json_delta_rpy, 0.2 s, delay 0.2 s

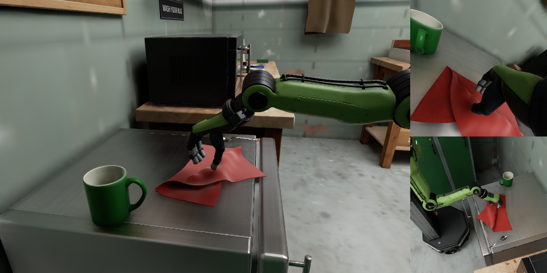R 505 -306 47, 8 -3 -100, 93 -37 9, 33, tips 15 23 125, 21 71 125, 4 71 125, -13 71 122. Camera 389 282 354, 18 -91 -37, -98 -19 -2

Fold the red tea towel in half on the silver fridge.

{"arm": {"position": {"x": -0.2, "y": -0.1, "z": -9.8}, "rotation": {"roll": 0.0, "pitch": -0.1, "yaw": 0.7}}}
